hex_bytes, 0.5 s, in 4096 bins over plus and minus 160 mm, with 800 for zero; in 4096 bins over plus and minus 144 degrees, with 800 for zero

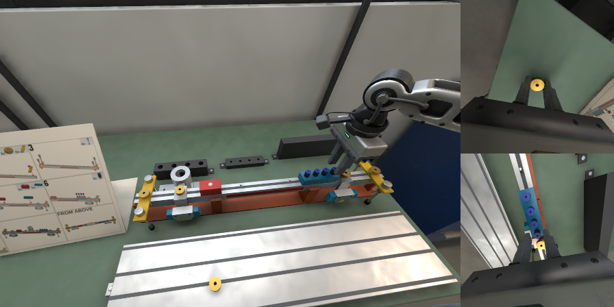R 281 358 305, 0 100 1, -10 -1 99, 25. L -577 495 -2, 0 100 0, -37 0 93, 25. Base. Head -7 46. Camera 508, 0 72 70, 100 0 0

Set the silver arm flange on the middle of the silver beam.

CFE8D07327FF7FE915317800800800800800800FF2800800800800800
